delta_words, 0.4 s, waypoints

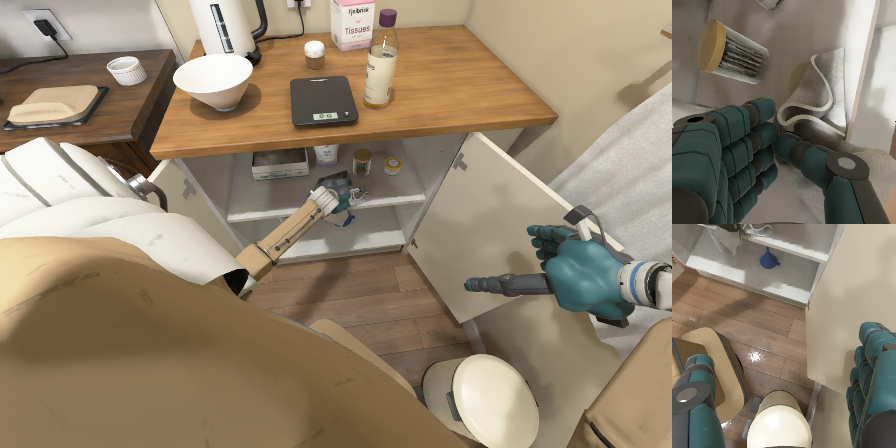R 370 474 199, -19 85 49, 91 -3 42, 156, tips 0 -96 181, 43 93 184, 14 93 184, -14 93 184, -43 93 184. L 15 721 612, 21 66 72, 29 66 -69, 0, tips 0 2 175, 43 -19 183, 14 -19 183, -14 -20 183, -43 -19 183. Camera 1286, 0 84 54, 100 0 0

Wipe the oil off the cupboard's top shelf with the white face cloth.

R right 0t500500500i500500500m500500500r500500500l500500500 L right 3 down 1 away 4t500491496i500506497m500506497r500506497l500507498
